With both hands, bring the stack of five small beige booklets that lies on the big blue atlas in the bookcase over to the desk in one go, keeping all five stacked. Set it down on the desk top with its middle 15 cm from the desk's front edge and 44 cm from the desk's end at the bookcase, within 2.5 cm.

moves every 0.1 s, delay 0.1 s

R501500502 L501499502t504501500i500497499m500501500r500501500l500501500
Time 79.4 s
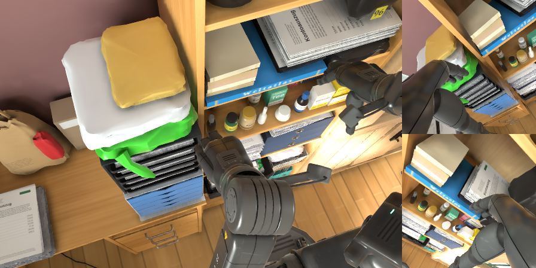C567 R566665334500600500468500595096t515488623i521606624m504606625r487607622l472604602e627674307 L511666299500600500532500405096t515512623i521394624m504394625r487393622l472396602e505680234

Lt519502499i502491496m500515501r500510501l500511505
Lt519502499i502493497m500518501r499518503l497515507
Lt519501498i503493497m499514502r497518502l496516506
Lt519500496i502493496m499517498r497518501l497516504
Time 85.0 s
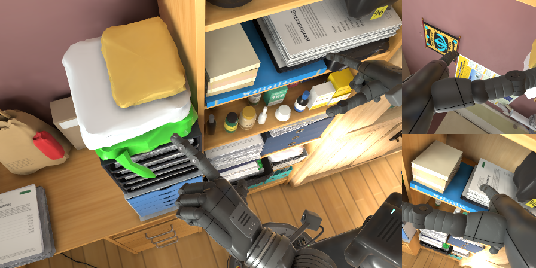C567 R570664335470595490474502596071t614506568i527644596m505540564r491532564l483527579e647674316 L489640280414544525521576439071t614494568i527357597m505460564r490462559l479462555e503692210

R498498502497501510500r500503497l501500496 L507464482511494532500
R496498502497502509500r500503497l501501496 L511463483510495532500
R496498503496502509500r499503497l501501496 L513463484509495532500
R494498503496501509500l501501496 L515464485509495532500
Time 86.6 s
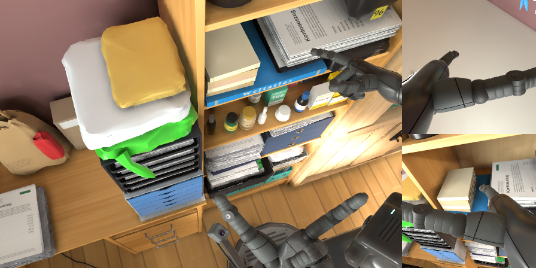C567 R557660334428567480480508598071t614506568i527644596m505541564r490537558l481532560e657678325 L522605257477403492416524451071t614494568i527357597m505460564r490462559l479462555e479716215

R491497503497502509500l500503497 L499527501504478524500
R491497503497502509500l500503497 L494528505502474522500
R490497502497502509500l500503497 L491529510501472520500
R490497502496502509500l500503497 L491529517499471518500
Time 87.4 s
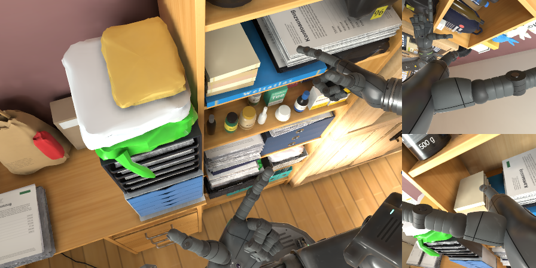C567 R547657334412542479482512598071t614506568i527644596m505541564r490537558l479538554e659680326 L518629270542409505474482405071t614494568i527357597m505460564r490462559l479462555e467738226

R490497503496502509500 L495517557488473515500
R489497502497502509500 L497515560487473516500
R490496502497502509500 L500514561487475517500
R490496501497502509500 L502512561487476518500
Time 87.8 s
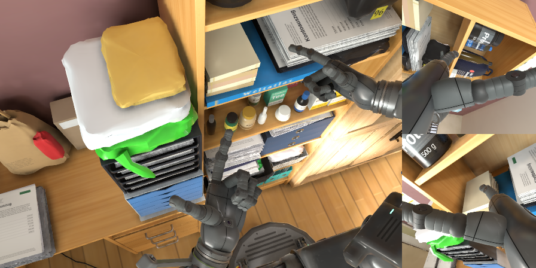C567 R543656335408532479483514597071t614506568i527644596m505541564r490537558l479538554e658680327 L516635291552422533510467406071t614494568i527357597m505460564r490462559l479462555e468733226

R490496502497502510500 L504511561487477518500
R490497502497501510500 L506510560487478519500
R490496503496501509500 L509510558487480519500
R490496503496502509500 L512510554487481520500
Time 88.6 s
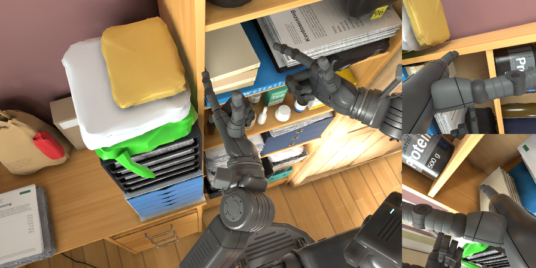C567 R533651335402504482483519597071t614506568i527644596m505541564r490537558l479538554e655678325 L524647338550476583578470445071t614494568i527357597m505460564r490462559l479462555e483698235

R492497502497501507500e493500501 L519509526493490519500e520476514
R495498502498501505500e496499498 L514507517495494513500
hold
L503500502
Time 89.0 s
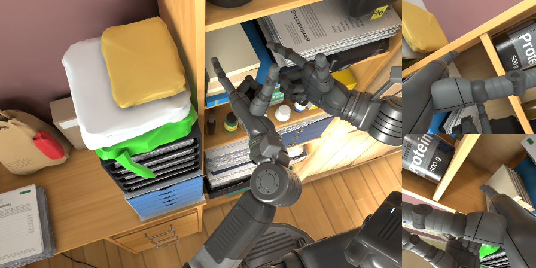C567 R530650336402496483482521596071t614506568i527644596m505541564r490537558l479538554e653678325 L529651345545492589587483454071t614494568i527357597m505460564r490462559l479462555e489691239

L501499500500500500500
hold
hold
hold
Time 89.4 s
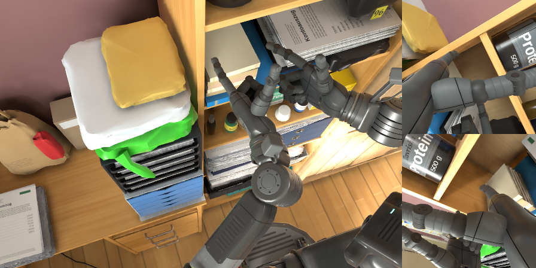C567 R530650335402496483483521596071t614506568i527644596m505541564r490537558l479538554e653678325 L529651345545492589587483454071t614494568i527357597m505460564r490462559l479462555e489691239

R502499502
R502499502 L503500501
hold
L502499501
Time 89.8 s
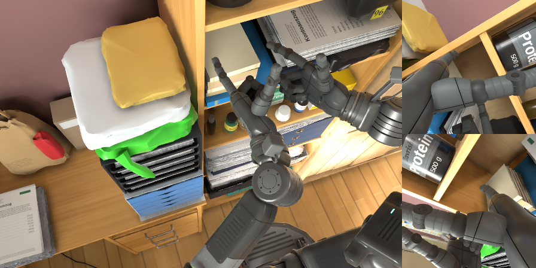C567 R531650336402496483483521596071t614506568i527644596m505541564r490537558l479538554e654678325 L529651345545492589587483454071t614494568i527357597m505460564r490462559l479462555e489691239

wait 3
R501502502e499504503 L502502502e503501497
R501507502e497512509 L501507502e507503492
R501513502e496520512 L501514502e509508490
R502519502e495526513 L501519502e509514491
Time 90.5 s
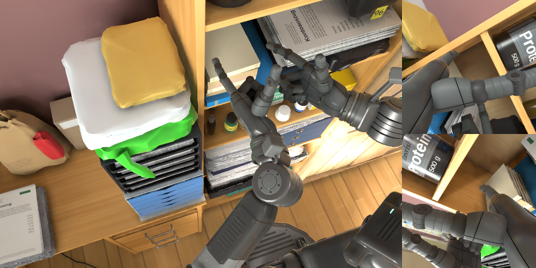C567 R530652336402496483483521596071t614506568i527644596m505541564r490537558l479538554e653680327 L529652345545492589587483454071t614494568i527357597m505460564r490462559l479462555e490691237

R501524503e496529514 L501525503e508519492
R501528503499500500500e496530514 L501529503e507520492
R501526503e496529512 L501527503e505520495
R501524503e496527510 L501523503e504521497
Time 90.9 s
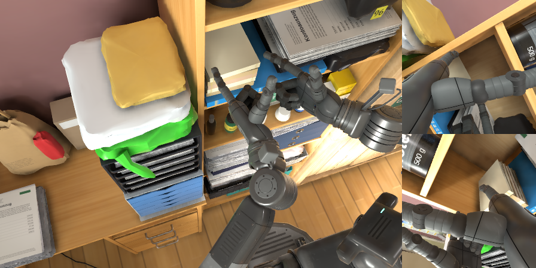C567 R530661336402496483483521596071t614506568i527644596m505541564r490537558l479538554e651691332 L529662346545492589587483454071t614494568i527357597m505460564r490462559l479462555e493698234

R501522503e496526509 L501521503e504521499
R500523502e496526509 L501522502499500500500e503522499
R501523502e496526510 L501523502e502522499
R501521502e496525509 L501522502e502522500
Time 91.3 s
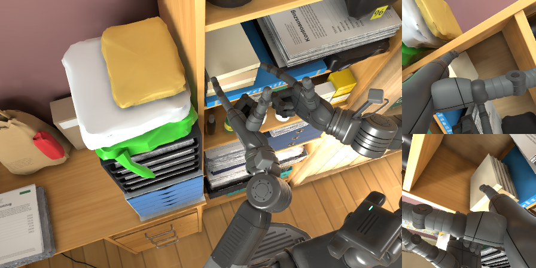C567 R530672337401496483483521596071t614506568i527644596m505541564r490537558l479538554e650705337 L529673346545493589587482454071t614494568i527357597m505460564r490462559l479462555e495709233

R501520502e496525508 L501520502e502522501
R501520502e495525508 L501520502e502523501
R501522502e495526510 L501522502e502523501
R501522501e495526510 L501522502e502523501
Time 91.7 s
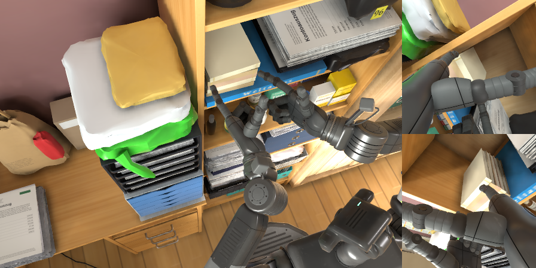C567 R530680337401496483483521596071t614506568i527644596m505541564r490537558l479538554e648712340 L528681347545493589587482454071t614494568i527357597m505460564r490462559l479462555e495716233

R501521501e495525509 L502521502e501523501
R501522501e495525509 L501522501e501524501
R501522501e494526510 L501522501e501525501
R501521500e493526510 L502521500e502525501
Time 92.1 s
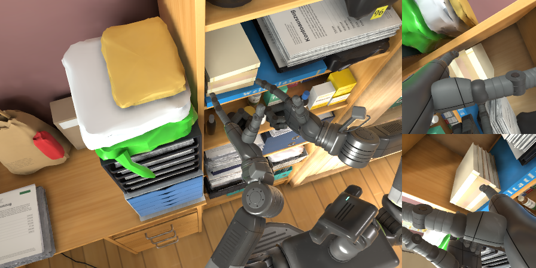C567 R530689338401496483483521596071t614506568i527644596m505541564r490537558l479538554e646723344 L528690347545493589587482454071t614494568i527357597m505460564r490462559l479462555e496725233

R502520499e493526510 L502520500e502525501
R502517499e493525509 L502518499e503525501
R503514498e491524507 L503514498e503525502
R502508497e492518506 L503508497e504518500
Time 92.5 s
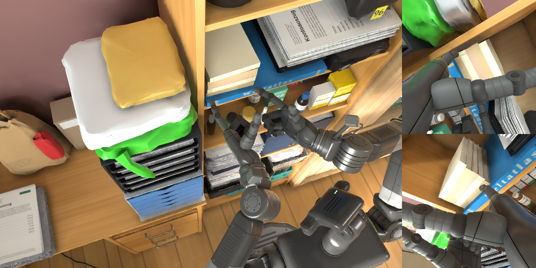C567 R530698337402496483483521596071t614506568i527644596m505541564r490537558l479538554e643735348 L529699346545493589587482454071t614494568i527357597m505460564r490462559l479462555e497738233

R503502496e494509503 L503501497501500501500e505508497
R503499497501500501500 L502498497e503501496
Le501500499
hold
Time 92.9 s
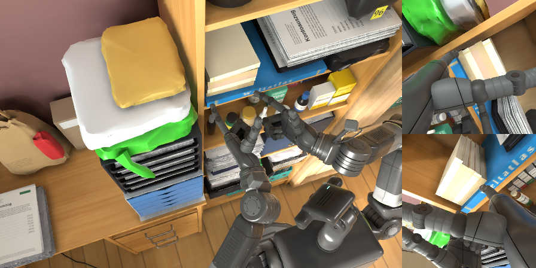C567 R531699335402496483483520596071t614506568i527644596m505541564r490537558l479538554e641738349 L529700345545492589587483454071t614494568i527357597m505460564r490462559l479462555e498740233

hold
hold
R491500508 L500501505e497499504
R483501513499500499500 L498502509500499500500e495499509
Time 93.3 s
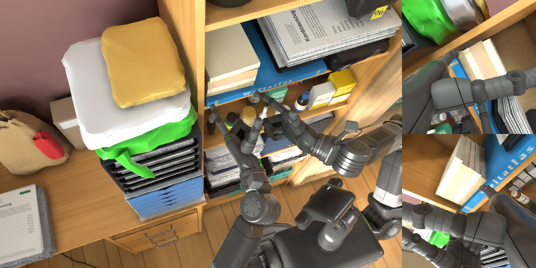C567 R531699336402495483483520596071t614506568i527644596m505541564r490537558l479538554e641738349 L529700345545492589587483454071t614494568i527357597m505460564r490462559l479462555e498740233

R485501517 L496502513e493499512
R495501516 L495501514e493499512
R506499515 L497499511e494499511
R513499515 L499499508500500500500e494500510
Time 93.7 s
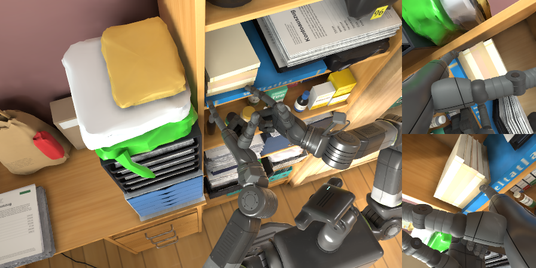C567 R526700341401497483483521596070t614506568i526642598m505541564r490537558l479538554e638739351 L527701350544492589588483455071t614494568i527357597m505460564r490462559l479462555e495739238

R523499513i502503496 L496500508e492502509
R529500512i503506493 L493500509e491503509
R523500517i503508490 L492500513e494501510
R509500522i501505495 L494499516
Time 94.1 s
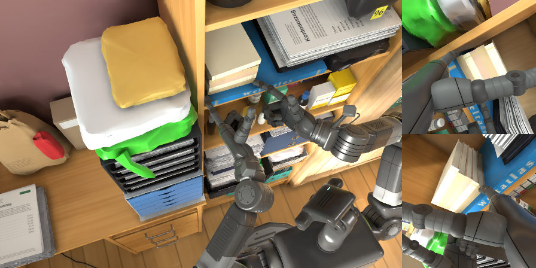C567 R533700345401496483483521596071t614506568i527643597m505541564r490537558l479538554e644741353 L525701352544492589588483455071t614494568i527357597m505460564r490462559l479462555e493740240

R497500520i499499502 L495499515i500499499
R491500513i498496506 L497500511
R489500504i499498503 L502500506500502500500i500499499
R487499498 L508499502500505500500i500499498
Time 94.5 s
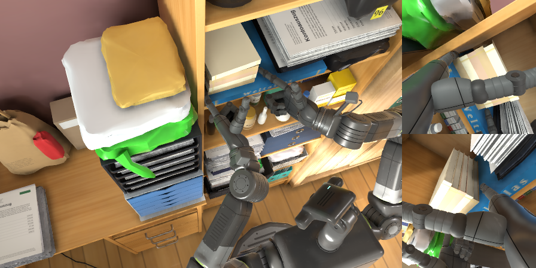C567 R532700353401496483483522596072t614506568i527645595m505541564r490537558l479538554e643743356 L523701358545492589588483455071t614494568i527357597m505460564r490462559l479462555e493739244

R487499494 L513499499500506500500i500500499
R489498491 L515499499500506500500i500502502
R496499489i500500499 L514499499500505500500i498507508
R500500486i500499501 L511499497i497510513
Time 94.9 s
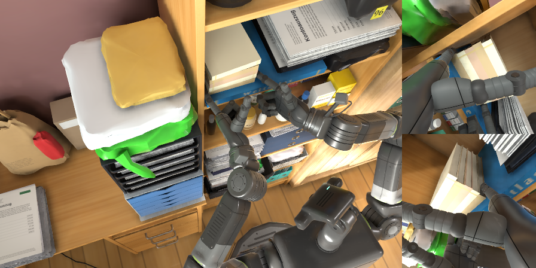C567 R528700351401496485484522596074t614506568i527649589m505541564r490537558l479538554e639742354 L526701358550492586584482449074t614494568i529351588m505460564r490462559l479462555e492740245

R504500482 L510499493i495510513
R506499477i498497505 L512499488i494510513
R508498470i497496507 L514499480i493512513
R508499465i496493510 L514499475i493512513
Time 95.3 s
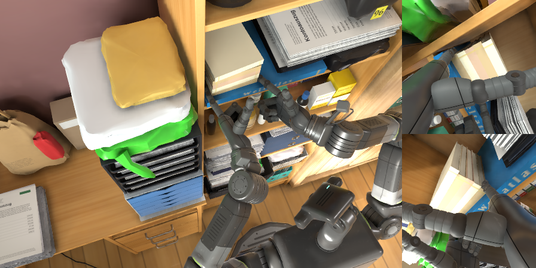C567 R529700347401496486485522596075t614506568i528651586m505541564r490537558l479538554e641740352 L527701356551492586584483449073t614494568i528352591m505460564r490462559l479462555e492740244

R508499464i496490515 L514499472500503500500i493512513
R508500466i496490515 L515499471i495511512
R507500468i498490515 L514499472500503500500i496510511
R506500470i499490515 L515500474500503500500i498511512
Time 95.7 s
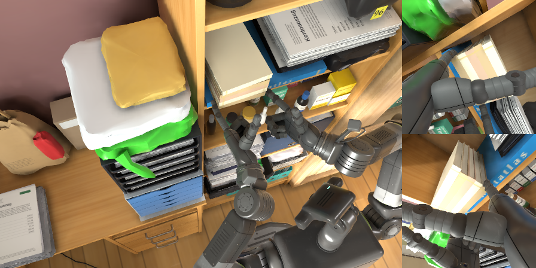C567 R534700335401496486486521597075t614506568i526652585m505541564r490537558l479538554e643736348 L531701345552492585583483448072t614494568i525354593m505460564r490462559l479462555e491744236

R505500472i500489515 L514500476i499512512
R504500476i502489515 L513499480500503500500i500512513
R501500483i503489515 L511499488i500513513
R499500490i503489515 L509499495500503500500i500512513
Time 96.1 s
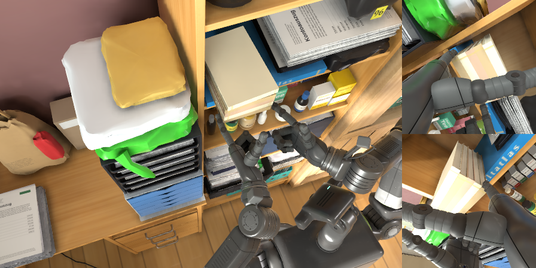C567 R536699326401496487486522597075t614506568i527651586m505541564r490537558l479538554e644734344 L533701336553492584583483447072t614494568i527354594m505460564r490462559l479462555e490746233

Ri503489515 L507499500i500513513
hold
Li499512513
R505498497498494503500i501489515 L502497495501504496500i498512512e492506503
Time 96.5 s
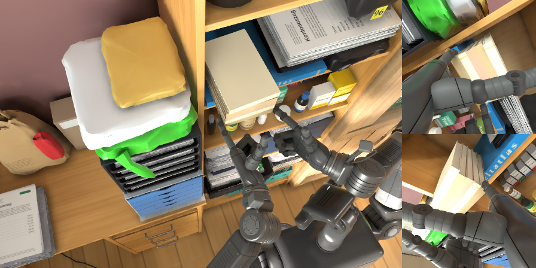C567 R537700326401496487487522597074t614506568i528651587m505541564r490537558l479538554e644734344 L533701335553492584583482446072t614494568i528354594m505460564r490462559l479462555e490746232

R518496501492493508500e508515522 L494494486503506489500i497511512
R526494505487493512500i499489514e512519527 L489492481505508484500i496512512
R526493507485494514500i497492509 L489492482506508481500i496510510
R523493508485494514500i496500500 L490493486505508481500i497503503
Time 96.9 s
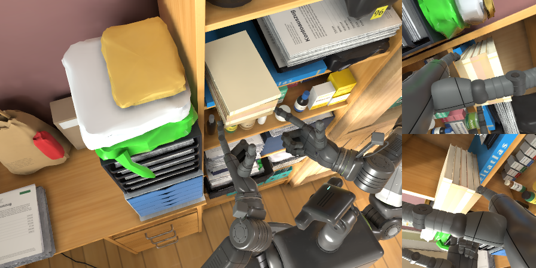C567 R544697327403480483477534591069t614506568i528639602m505541564r490537558l479538554e648739352 L529698329557477579573470439067t614494568i525364604m505460564r490462559l479462555e483753231

R519494509485495513500i498502497 L491494490505507481500i499495495
R516495510484496513500i500504496 L491494493505507481500i501488488
R513495510484496513500i501503497 L491495495505506481500i503491490
R512496510484496513500 L491495495505506481500i502497496
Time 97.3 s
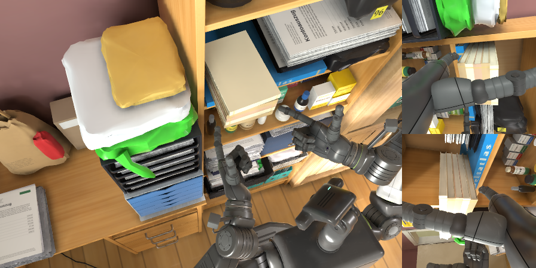C567 R551695331410460484464548580071t614506568i526643598m505541564r490537558l479538554e652745357 L525695325555456571558458430071t614494568i525355595m505460564r490462559l479462555e479759231

R512496510484496513500i500501499 L492496496505506481500i501501501
R511497510484496513500i500501498 L493496496505506481500
R510498511484496513500 L493497497505507481500
R510499511484497513500i500502498 L493499498505507481500
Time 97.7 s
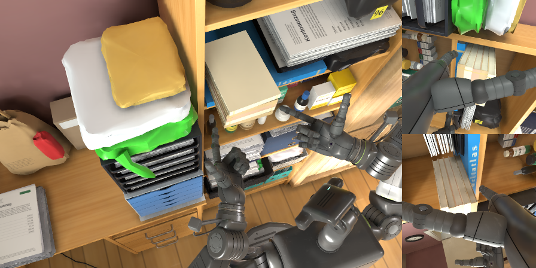C567 R555693334418443489452556568071t614506568i526643598m505541564r490537558l479538554e654749361 L522693323547440564541451423071t614494568i526356596m505460564r490462559l479462555e477763230

R509500511485497513500i501504496 L492500499505506481500
R509500511484497513500 L493500499504506481500
R508501512484496513500i500500499 L493500500505506481500e493511503
R508502512484496513500 L493502500505506481500
